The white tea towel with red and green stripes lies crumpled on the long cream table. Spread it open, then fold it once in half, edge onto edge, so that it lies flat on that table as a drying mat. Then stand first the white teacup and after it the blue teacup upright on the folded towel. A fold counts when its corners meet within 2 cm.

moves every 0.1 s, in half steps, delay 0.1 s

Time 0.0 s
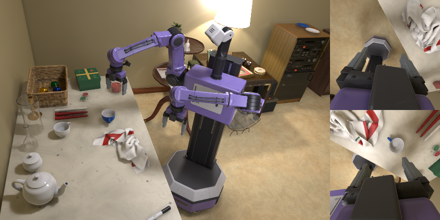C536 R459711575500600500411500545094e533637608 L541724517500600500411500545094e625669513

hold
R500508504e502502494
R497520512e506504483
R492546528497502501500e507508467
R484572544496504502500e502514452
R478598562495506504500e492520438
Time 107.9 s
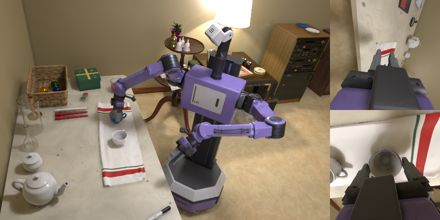C536 R457763584487599496469499595094e531659571 L538740476433566465435426484024e657690497

R507414538500512493500
R504410564501522487500
R503408585501528484500
R502404598503534481500e488470537
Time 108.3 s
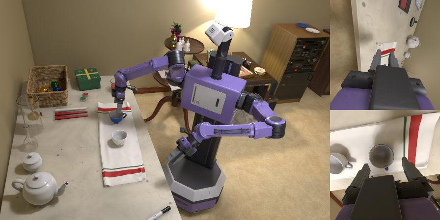C536 R458748589489599497474501597094e536654575 L538740476433566465435426484024e657690497

R504404602503536481500e480470542
R504406602504534479500e474490519
R504412595503532481500e459532472
R502430575503526483500e450564440
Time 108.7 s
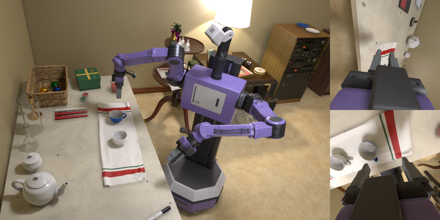C536 R459732605499600498494502600094e534649581 L538740476433566465435426484024e657690497

R501450550502518489500e447576434
R500474526502510494500e462556455
R499488513
hold
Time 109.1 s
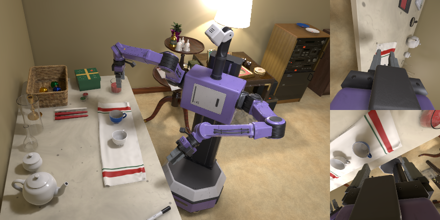C536 R459722615506600499506501600094e527659572 L538740476433566465435426484024e657690497

hold
hold
hold
hold
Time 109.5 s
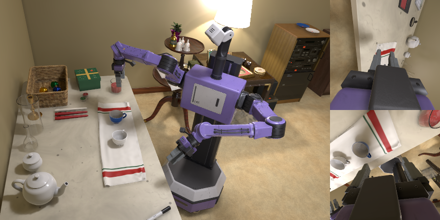C536 R459722616507600499507500600094e526660571 L538740476433566465435426484024e657690497

hold
hold
hold
hold
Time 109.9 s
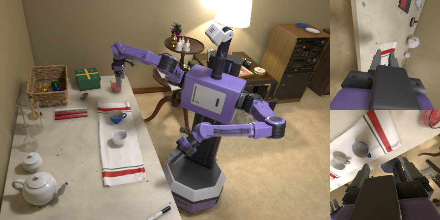C536 R459722616507600499507500600094e525660571 L538740476433566465435426484024e657690497

hold
hold
hold
hold
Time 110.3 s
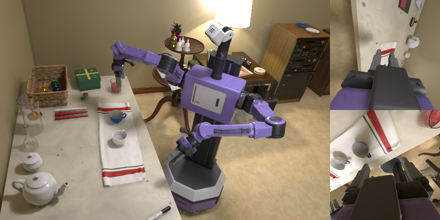C536 R459722616507600499507500600094e525660571 L538740476433566465435426484024e657690497

done
